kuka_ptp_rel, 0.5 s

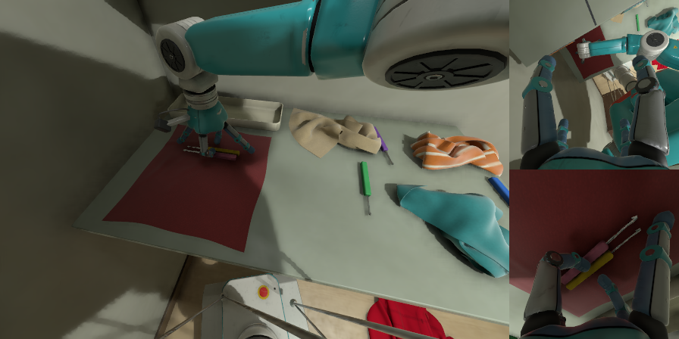R joints 61 -8 -57 38 49 -79 72, 468 45 784, 0 0 -100, 95 -32 0, 20, tips 0 -16 111, 93 0 112, 0 17 111, -94 0 111. L joints 125 29 -67 59 -62 116 -24, 417 33 1360, 0 0 -100, 0 -100 0, 126, tips 0 73 123, 73 0 123, 0 -73 123, -73 0 123. Torso joints 504. Base. Head -8 52. Camera 151 -10 1090, 61 -9 -79, -14 -99 0

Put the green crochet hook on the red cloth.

R: PTP_REL {A1 0.07, A2 1.47, A3 0.40, A4 3.99, A5 0.02, A6 -2.51, A7 1.52}
R: GRIP(23.4)
R: SET_thumb({thumb_x 0.0, thumb_y -2.1, thumb_z 0.4})
R: SET_index({index_x -2.0, index_y 0.0, index_z 1.7})
R: SET_middle({middle_x 0.0, middle_y 2.1, middle_z -0.1})
R: SET_ring({ring_x 0.5, ring_y 0.0, ring_z 0.7})
